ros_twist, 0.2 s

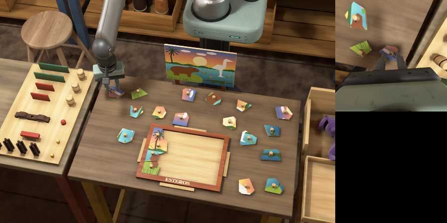R 454 -310 45, 0 0 -100, 34 -94 0, 28. Base. Camera 1502 222 1480, -55 -17 -81, -22 97 -5

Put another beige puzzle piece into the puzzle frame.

twist: {linear: {x: -0.001, y: 0.001, z: -0.016}, angular: {x: 0.00, y: 0.00, z: 0.00}}
gripper: {position: 0.028}
cmd_vel: {linear: {x: 0.000, y: 0.000}, angular: {z: 0.00}}
